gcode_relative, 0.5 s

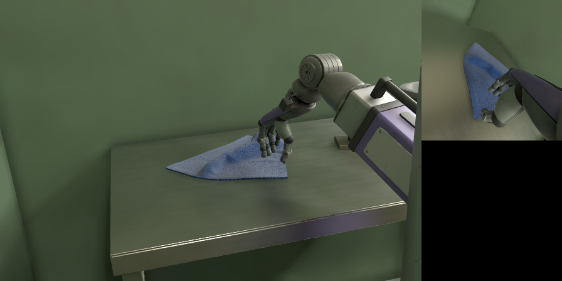R 275 513 53, 0 0 -100, 32 95 0, 40, tips 15 20 122, 21 75 123, 4 75 123, -12 75 120, -27 77 107. Camera -543 153 388, 80 52 -31, 53 -85 -6

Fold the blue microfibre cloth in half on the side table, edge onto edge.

G91 G1 X-0.2 Y-3.8 Z-31.6
